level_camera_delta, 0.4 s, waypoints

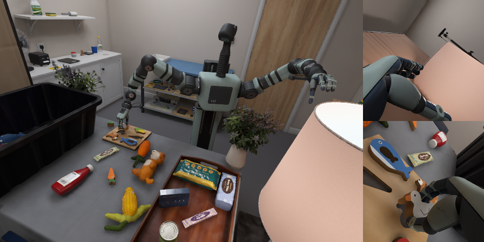R -314 688 1041, 1 100 0, -43 0 -90, 34, tips 13 17 104, 20 63 105, 6 63 105, -8 36 47. L 520 220 636, -26 66 -71, 22 75 62, 81, tips 13 10 103, 18 -89 104, 3 -89 105, -11 -90 102. Base. Camera 758, 5 51 86, 100 -9 0

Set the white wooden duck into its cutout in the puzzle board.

R484525502501514501485t501513498i500495499m499494498r500500500 L499500500 B500500500
